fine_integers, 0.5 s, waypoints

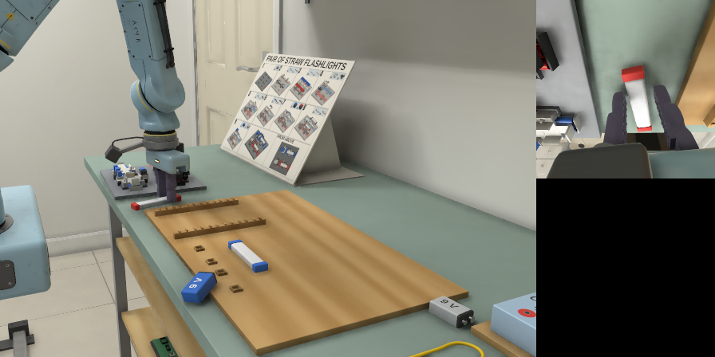R 414 134 21, 0 0 -100, 21 -98 0, 29. Base. Camera 154 -877 333, 42 87 -27, 90 -44 0
41447,13433,2076,31223,3303,-43,2900,0,0,0

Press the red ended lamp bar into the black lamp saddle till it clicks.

41455,13199,1538,31222,3319,-40,1,0,67,0
